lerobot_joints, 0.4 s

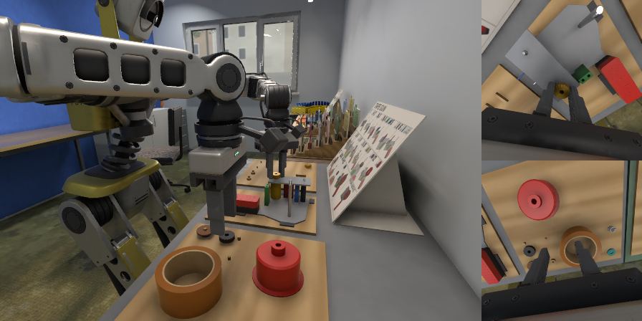R joints 95 61 -99 111 -89 85 -131, 410 -267 124, 0 0 -100, 1 -100 0, 44. L joints 83 24 -92 96 -97 86 -163, 437 60 82, 0 0 -100, -82 -57 0, 24. Torso joints 380. Base. Camera 542 -583 323, -29 91 -30, 95 30 -2
{"right_j1.pos": 95.2, "right_j2.pos": 61.3, "right_j3.pos": -98.9, "right_j4.pos": 111.4, "right_j5.pos": -89.4, "right_j6.pos": 85.1, "right_j7.pos": -130.7, "right_grip.pos": 40, "left_j1.pos": 83.3, "left_j2.pos": 24.4, "left_j3.pos": -91.7, "left_j4.pos": 95.5, "left_j5.pos": -96.5, "left_j6.pos": 86.0, "left_j7.pos": -163.5, "left_grip.pos": 22, "t1.pos": 379.8, "forward.pos": 0.0, "left.pos": 0.0, "turn_left.pos": 0.0}

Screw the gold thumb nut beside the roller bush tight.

{"right_j1.pos": 95.2, "right_j2.pos": 61.3, "right_j3.pos": -98.9, "right_j4.pos": 111.4, "right_j5.pos": -89.4, "right_j6.pos": 85.1, "right_j7.pos": -130.7, "right_grip.pos": 40, "left_j1.pos": 83.3, "left_j2.pos": 24.2, "left_j3.pos": -91.7, "left_j4.pos": 95.1, "left_j5.pos": -96.4, "left_j6.pos": 86.1, "left_j7.pos": -163.8, "left_grip.pos": 35, "t1.pos": 379.8, "forward.pos": 0.0, "left.pos": 0.0, "turn_left.pos": 0.0}
